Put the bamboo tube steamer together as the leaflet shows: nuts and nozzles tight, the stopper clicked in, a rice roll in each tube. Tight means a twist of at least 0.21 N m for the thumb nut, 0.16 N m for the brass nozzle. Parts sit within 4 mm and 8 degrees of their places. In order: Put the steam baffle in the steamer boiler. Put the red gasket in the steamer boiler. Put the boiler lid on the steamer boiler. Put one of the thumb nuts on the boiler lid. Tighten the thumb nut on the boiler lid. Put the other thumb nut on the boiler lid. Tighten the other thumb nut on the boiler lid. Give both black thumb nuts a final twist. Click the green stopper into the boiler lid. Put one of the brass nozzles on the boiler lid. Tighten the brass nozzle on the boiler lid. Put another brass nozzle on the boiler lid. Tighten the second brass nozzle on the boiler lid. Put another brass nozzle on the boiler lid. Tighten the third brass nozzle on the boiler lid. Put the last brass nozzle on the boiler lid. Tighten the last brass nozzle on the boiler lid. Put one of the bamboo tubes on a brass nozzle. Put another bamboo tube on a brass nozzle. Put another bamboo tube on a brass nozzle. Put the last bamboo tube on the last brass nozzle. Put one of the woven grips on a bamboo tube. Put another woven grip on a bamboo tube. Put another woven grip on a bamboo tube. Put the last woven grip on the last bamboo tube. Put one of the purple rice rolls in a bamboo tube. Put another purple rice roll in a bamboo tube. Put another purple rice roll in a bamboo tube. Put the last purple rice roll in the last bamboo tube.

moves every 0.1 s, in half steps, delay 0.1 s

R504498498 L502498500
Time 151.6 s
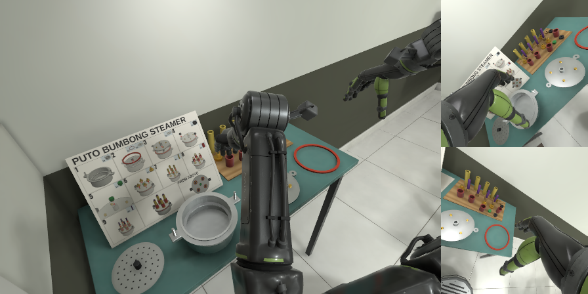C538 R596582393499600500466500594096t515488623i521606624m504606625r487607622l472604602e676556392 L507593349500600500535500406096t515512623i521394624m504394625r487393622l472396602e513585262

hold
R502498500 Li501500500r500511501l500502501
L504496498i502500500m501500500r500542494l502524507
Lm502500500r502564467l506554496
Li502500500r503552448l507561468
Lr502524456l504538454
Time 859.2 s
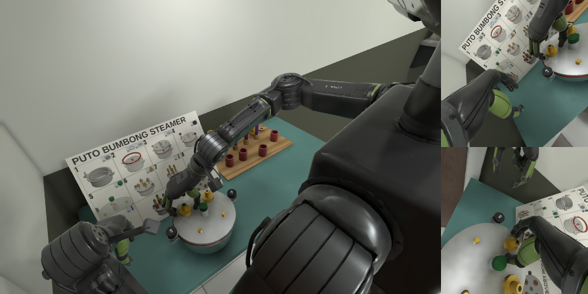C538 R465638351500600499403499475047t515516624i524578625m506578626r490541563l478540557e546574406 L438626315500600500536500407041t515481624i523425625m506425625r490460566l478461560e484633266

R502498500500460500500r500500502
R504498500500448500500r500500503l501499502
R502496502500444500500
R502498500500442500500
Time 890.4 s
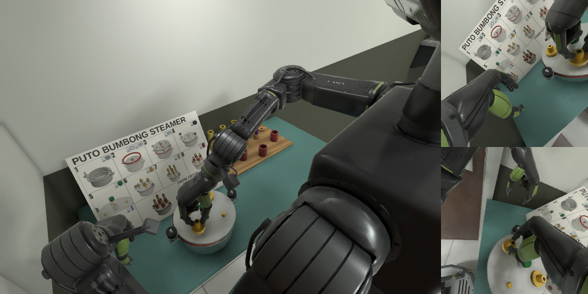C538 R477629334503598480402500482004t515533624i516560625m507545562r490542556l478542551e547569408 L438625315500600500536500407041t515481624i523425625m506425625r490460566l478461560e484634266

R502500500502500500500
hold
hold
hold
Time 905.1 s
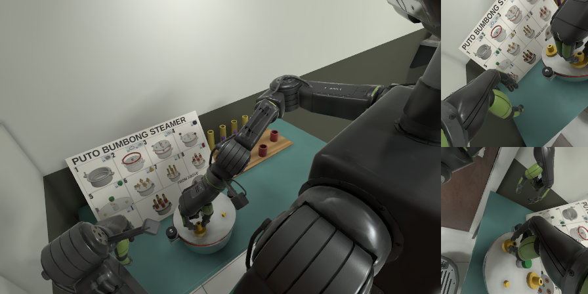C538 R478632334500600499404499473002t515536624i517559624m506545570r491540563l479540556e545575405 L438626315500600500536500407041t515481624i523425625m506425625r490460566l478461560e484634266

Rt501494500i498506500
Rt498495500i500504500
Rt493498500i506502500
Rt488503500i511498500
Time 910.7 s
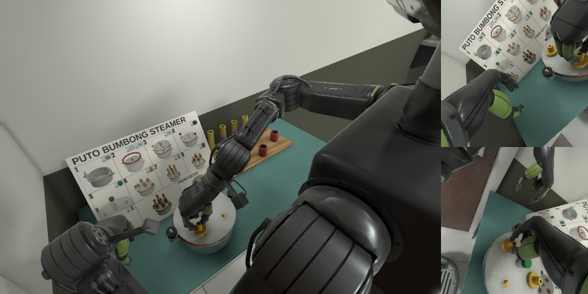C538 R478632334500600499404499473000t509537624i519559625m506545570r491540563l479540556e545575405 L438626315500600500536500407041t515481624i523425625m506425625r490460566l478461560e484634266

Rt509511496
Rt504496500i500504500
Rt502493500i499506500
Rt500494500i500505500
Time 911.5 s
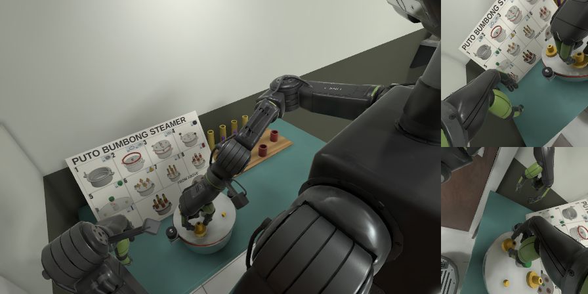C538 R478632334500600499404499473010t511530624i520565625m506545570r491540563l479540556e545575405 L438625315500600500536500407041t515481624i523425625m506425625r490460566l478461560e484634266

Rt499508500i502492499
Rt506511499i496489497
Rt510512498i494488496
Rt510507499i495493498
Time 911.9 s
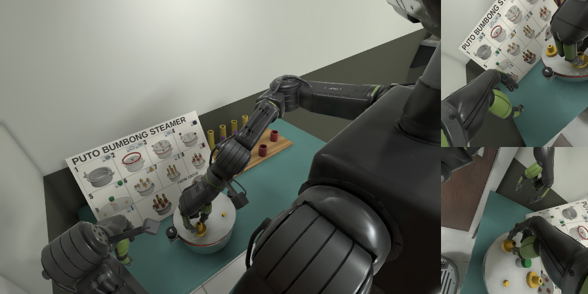C538 R478632334500600499404499473000t504538624i527556624m506545570r491540563l479540556e545575405 L438626315500600500536500407041t515481624i523425625m506425625r490460566l478461560e484634266

Rt510505499
Rt510506499
Rt510507498i496493497
Rt511508497
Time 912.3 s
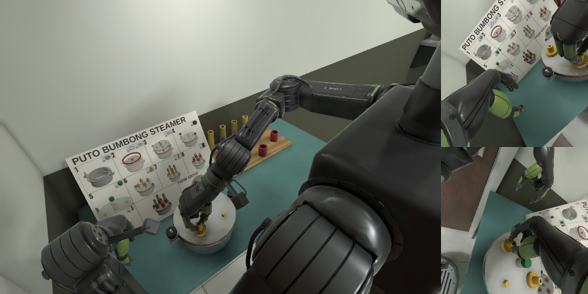C538 R478632334500600499404499473000t507539624i523556625m506545570r491540563l479540556e545575405 L438625315500600500536500407041t515481624i523425625m506425625r490460566l478461560e484634266

Ri496492496
Rt511509496i497491496
Rt510510496i497490496
Rt509511496
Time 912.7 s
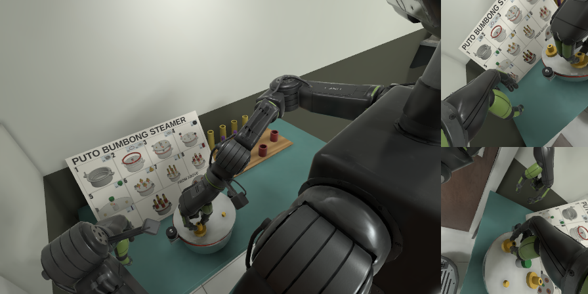C538 R478632334500600499404499473000t511537624i519559625m506545570r491540563l479540556e545575405 L438626315500600500536500407041t515481624i523425625m506425625r490460566l478461560e484634266

Rt504497500i498502500
Rt503494500i499505500
Rt502494500i499506500
Rt497496500i503504500
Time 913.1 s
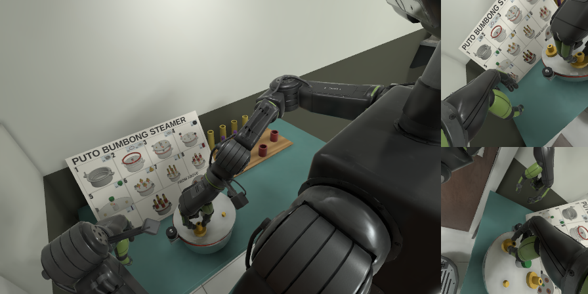C538 R478632334500600499404499473005t516534624i515562625m507545570r491540563l479540556e545575405 L438626315500600500536500407041t515481624i523425625m506425625r490460566l478461560e484634266

Rt491500500i508500500
Rt487504500i512496500
Rt488506500i510494500
Rt495508500i504493499
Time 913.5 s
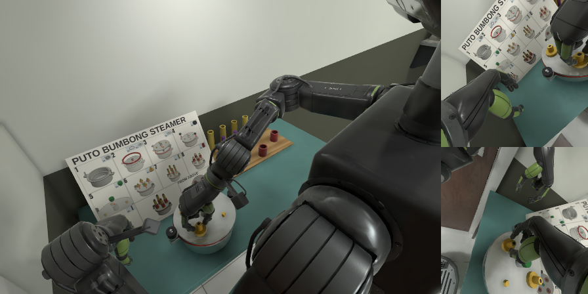C538 R478632334500600499404499473009t508531624i523564625m506545570r491540563l479540556e545575405 L438626315500600500536500407041t515481624i523425625m506425625r490460566l478461560e484634266

Rt504510499i498490498
Rt509512499i494488497
Rt511508499
Rt510506499i496493498
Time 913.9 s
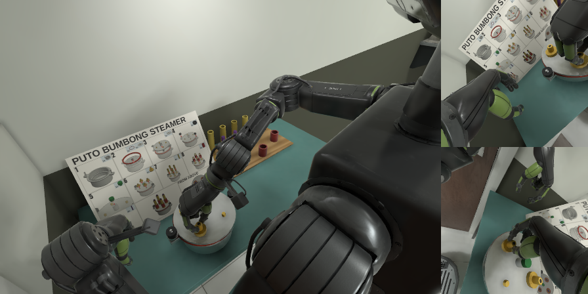C538 R478632334500600499404499473000t505540624i526555624m506545570r491540563l479540556e545575405 L438626315500600500536500407041t515481624i523425625m506425625r490460566l478461560e484634266

hold
Rt510506498i496493497
Rt511507497
Rt511508497i496492496
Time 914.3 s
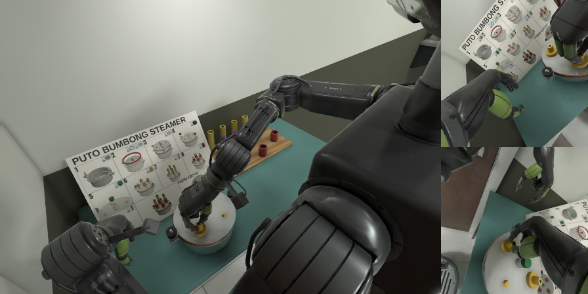C538 R478632334500600499404499473000t507539624i523556625m506545570r491540563l479540556e545575405 L438626315500600500536500407041t515481624i523425625m506425625r490460566l478461560e484634266

Rt511509497i496491496
Rt510510496
Rt509511496
Rt505498500i498502500
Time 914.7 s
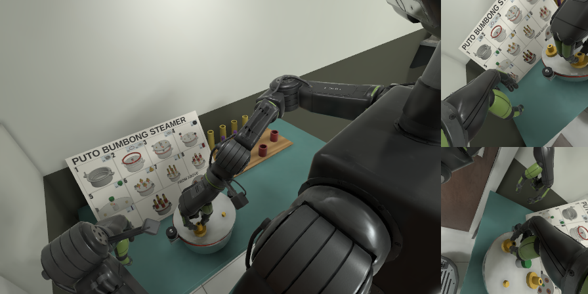C538 R478632334500600499404499473001t512536624i517559625m506545570r491540563l479540556e545575405 L438626315500600500536500407041t515481624i523425625m506425625r490460566l478461560e484634266

Rt504495500i499504500
Rt503494500i499506500
R502500500t499495500i501504500
Rt493498500i506502500
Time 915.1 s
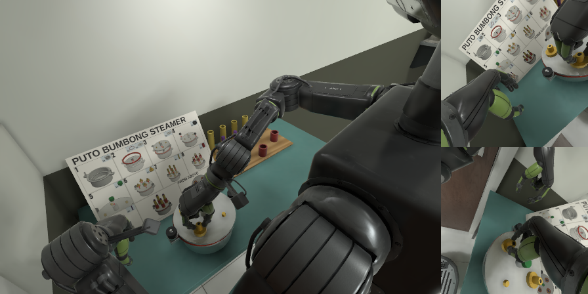C538 R478632334500600499404499473007t517532624i516563625m507545570r491540563l479540556e545575405 L438625315500600500536500407041t515481624i523425625m506425625r490460566l478461560e484634266

Rt488502500i510497500
Rt487506500i511494500
Rt492507500i507493499
Rt500509500i500492499
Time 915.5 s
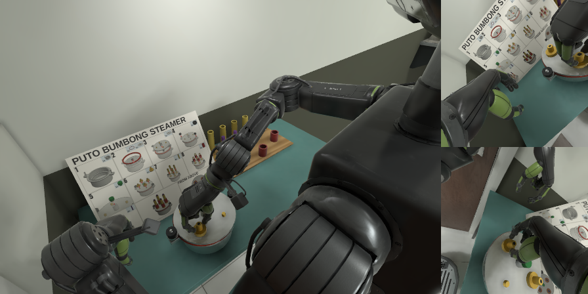C538 R478633334500600499404499473007t505532624i525563625m506545570r491540563l479540556e545575405 L438626315500600500536500407041t515481624i523425625m506425625r490460566l478461560e484634266

Rt507512499i495489497
Rt510512498i494488497
Rt510507499i496493498
Rt511506499
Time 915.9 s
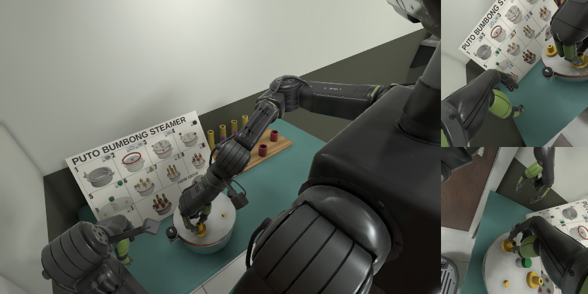C538 R478633334500600499404499473000t504540624i525556624m506545570r491540563l479540556e545575405 L438626315500600500536500407041t515481624i523425625m506425625r490460566l478461560e484634266

R504498500t511506499i497493497
Rt511507497i496493496
Rt511507497
Rt512508496i496491496
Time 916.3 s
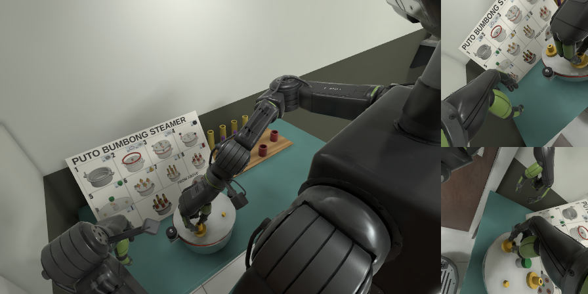C538 R478633334500600499404499473000t507539624i523557625m506545570r491540563l479540556e545575405 L438626315500600500536500407041t515481624i523425625m506425625r490460566l478461560e484634266

Ri496490496
Rt510510496
hold
Rt504497500i499503500
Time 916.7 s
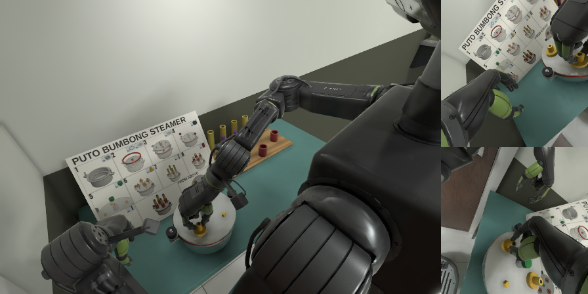C538 R478633334500600499404499473001t513536624i516560625m506545570r491540563l479540556e545575405 L438626315500600500536500407041t515481624i523425625m506425625r490460566l478461560e484634266

Rt503494500i499506500
Rt501494500
Rt496496500i504503500
Rt490500500i509499500
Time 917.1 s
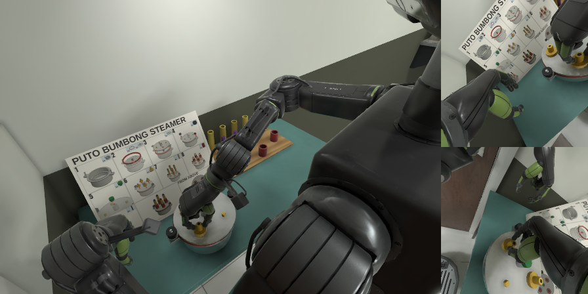C538 R478633334500600499404499473008t517531624i515564625m507545570r491540563l479540556e545575405 L438625315500600500536500407041t515481624i523425625m506425625r490460566l478461560e484634266

Rt487505500i512496500
Rt489507500i509494500
Rt497508500i503493499
Rt505511499i497490498
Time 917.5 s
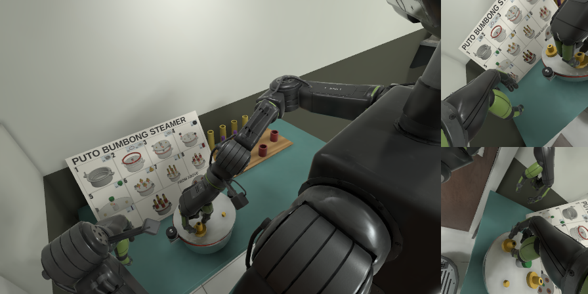C538 R478633334500600499404499473005t504534624i527562625m506545570r491540563l479540556e545575405 L438626315500600500536500407041t515481624i523425625m506425625r490460566l478461560e484634266

Rt510512499i495487497
Rt511508499i496492498
Ri496493498
Rt510507498
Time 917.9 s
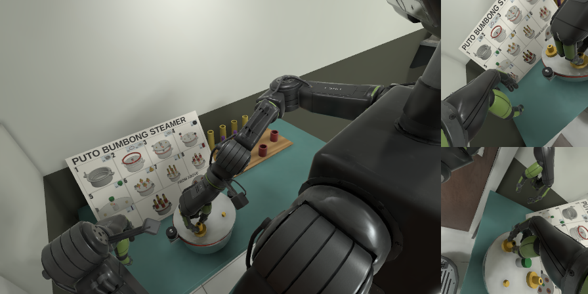C538 R478633334500600499404499473000t505539624i526555625m506545570r491540563l479540556e545575405 L438625315500600500536500407041t515481624i523425625m506425625r490460566l478461560e484634266

Rt511508498i496493497
Rt511509497i496493496
Rt511510496i495492496
Rt511511496
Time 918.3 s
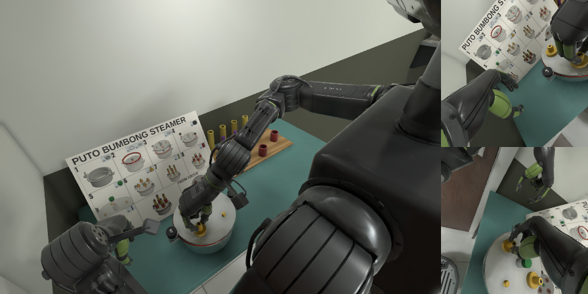C538 R478633334500600499404499473000t508537624i522557625m506545570r491540563l479540556e545575405 L438626315500600500536500407041t515481624i523425625m506425625r490460566l478461560e484634266

Ri497490496
Rt509513496
Rt504499499i498502500
Rt502496499i498505500
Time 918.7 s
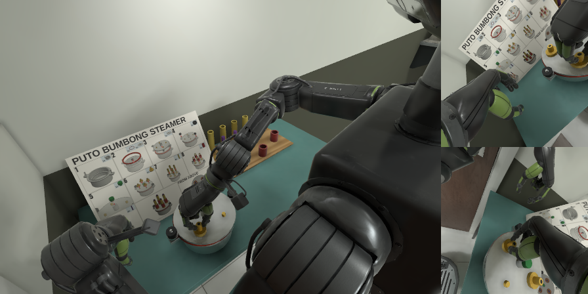C538 R478633334500600499404499473003t514535624i517560625m506545570r491540563l479540556e545575405 L438626315500600500536500407041t515481624i523425625m506425625r490460566l478461560e484634266

Rt501495499i499506500
Rt497496500i501504500
Rt492499500i507501500
Rt487503500i511497500
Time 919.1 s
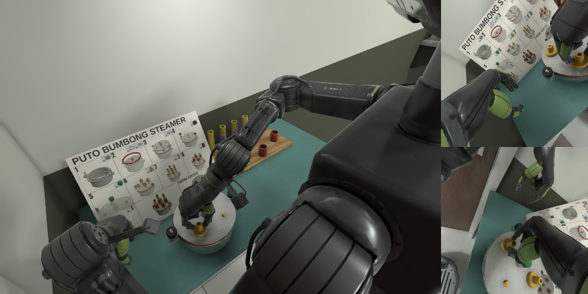C538 R478633335500600499404499473010t516530624i516565625m507545570r491540563l479540556e545575405 L438625315500600500536500407041t515481624i523425625m506425625r490460566l478461560e484634266

Rt488506500i512494500
Rt494508500i506493500
Rt502510500i499491499
Rt508512499i494488497
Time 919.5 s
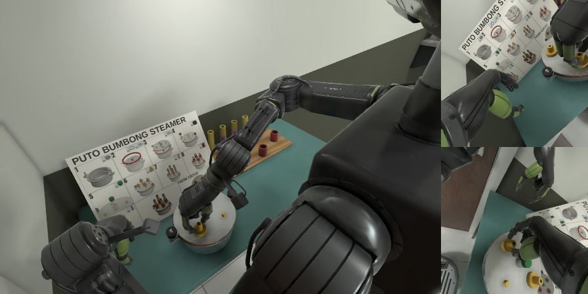C538 R478633334500600499404499473003t502535624i529560625m506545570r491540563l479540556e545575405 L438626315500600500536500407041t515481624i523425625m506425625r490460566l478461560e484634266

Rt510512498i494488496
Rt511508499i496493498
Rt511507498i497493497
Rt511508498i496493497
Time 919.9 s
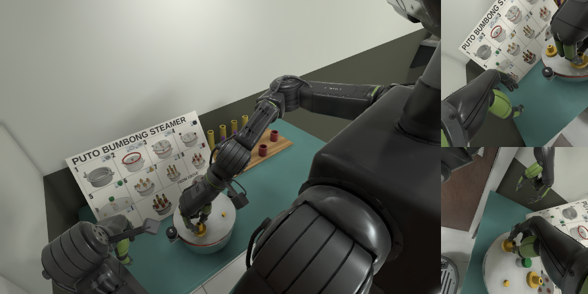C538 R478633334500600499404499473000t505539624i525556625m506545570r491540563l479540556e545575405 L438625315500600500536500407041t515481624i523425625m506425625r490460566l478461560e484634266

Rt512509497i496492496
Ri495492496
Rt512511496i496491496
Rt512512496i496490496
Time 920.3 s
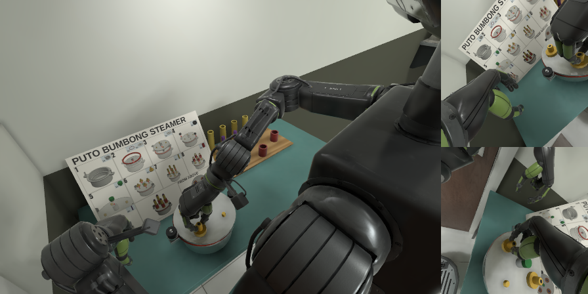C538 R478633334500600499404499473001t507536624i521558625m506545570r491540563l479540556e545575405 L438626315500600500536500407041t515481624i523425625m506425625r490460566l478461560e484634266

hold
Rt510514495
Rt505498499i499503500
Rt504496499i499506500
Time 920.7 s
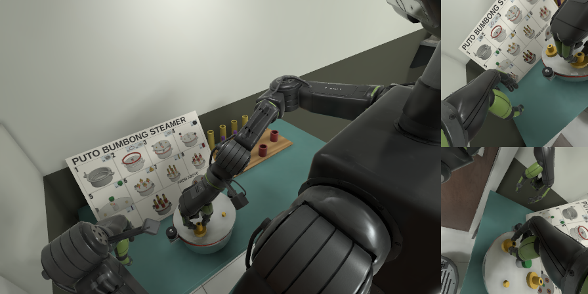C538 R478633334500600499404499473004t513534625i516560625m507545570r491540563l479540556e545575405 L438626315500600500536500407041t515481624i523425625m506425625r490460566l478461560e484634266

Rt501496500i500505500
Rt495498500i505503500
Rt489502500i510498500
Rt487505500i512495500
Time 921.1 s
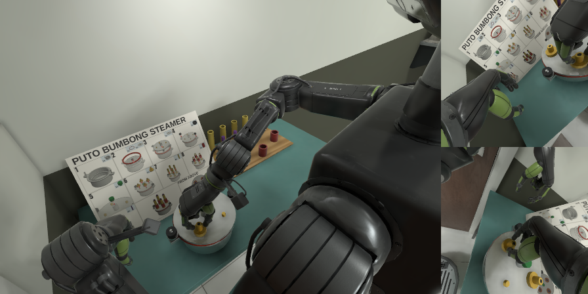C538 R478633334500600499404499473010t515530624i516565625m507545570r491540563l479540556e545575405 L438625315500600500536500407041t515481624i523425625m506425625r490460566l478461560e484634266

Rt491507500i508493500
Rt499509500i502492499
Rt506511499i496489497
Rt510512498i494488496
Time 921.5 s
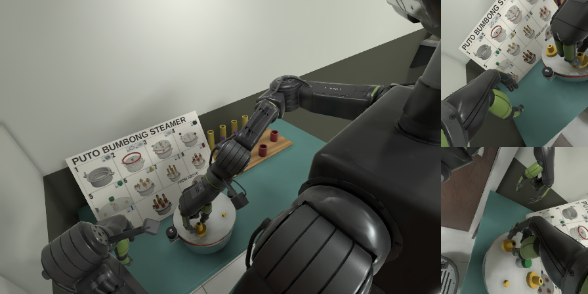C538 R478633334500600499404499473000t503536624i528558625m506545570r491540563l479540556e545575405 L438626315500600500536500407041t515481624i523425625m506425625r490460566l478461560e484634266

Rt511507499i496493498
hold
Rt510506498i496494497
Rt510507498
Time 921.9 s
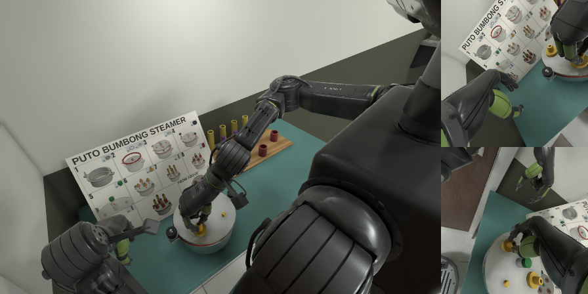C538 R478633334500600499404499473000t506539624i525555625m506545570r491540563l479540556e545575405 L438626315500600500536500407041t515481624i523425625m506425625r490460566l478461560e484634266

Rt510508497i495493497
Rt511509496i496492496
Ri496491496
Rt510511496
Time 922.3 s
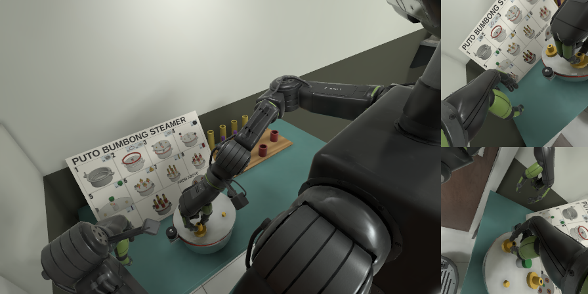C538 R478633334500600499404499473000t509537624i520558625m506545570r491540563l479540556e545575405 L438626315500600500536500407041t515481624i523425625m506425625r490460566l478461560e484634266

hold
Rt504497500i499503500
Rt503494500i499505500
R504498500t502494500i499506500
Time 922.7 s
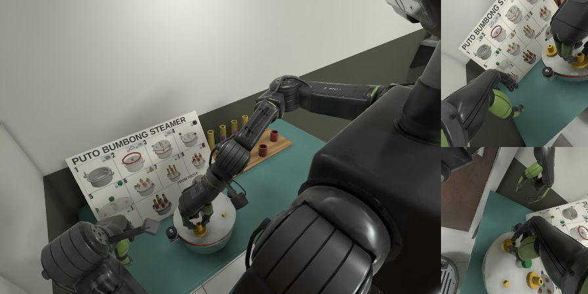C538 R478633334500600499404499473002t515535624i516560625m506545570r491540563l479540556e545575405 L438626315500600500536500407041t515481624i523425625m506425625r490460566l478461560e484634266

Rt496496500i502503500
Rt491500500i508500500
Rt487504500i512496500
Rt488506500i511494500
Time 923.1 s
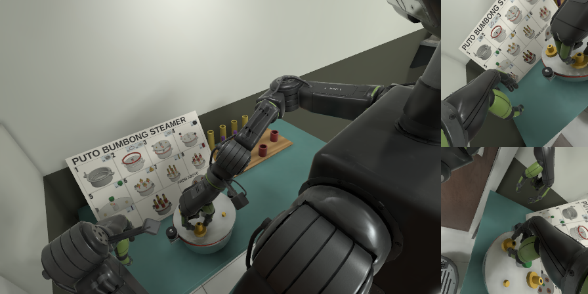C538 R478633334500600499404499473010t513530624i518565625m506545570r491540563l479540556e545575405 L438625315500600500536500407041t515481624i523425625m506425625r490460566l478461560e484634266

Rt495508500i504493500
Rt504510499i498490498
Rt509513498i494488497
Rt511508499
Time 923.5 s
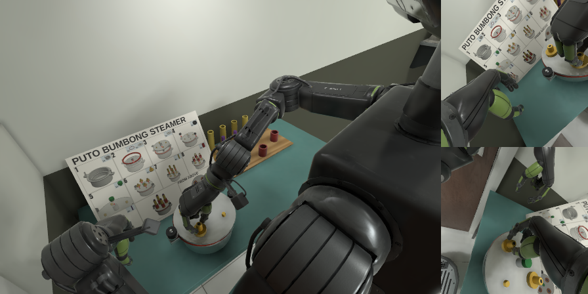C538 R478633334500600499404499473000t503538624i527557624m506545570r491540563l479540556e545575405 L438626315500600500536500407041t515481624i523425625m506425625r490460566l478461560e484634266

Ri496494498
Rt510505499i496494497
Rt510506498
Rt511507497i496493496
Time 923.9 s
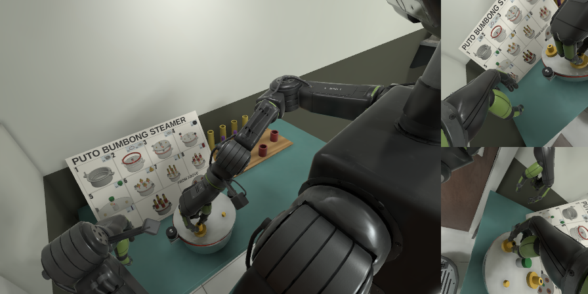C538 R478633334500600499404499473000t506540624i524556625m506545570r491540563l479540556e545575405 L438626315500600500536500407041t515481624i523425625m506425625r490460566l478461560e484634266

Rt511508497i496492497
Rt511509496i496491496
hold
Rt509511496i498489496
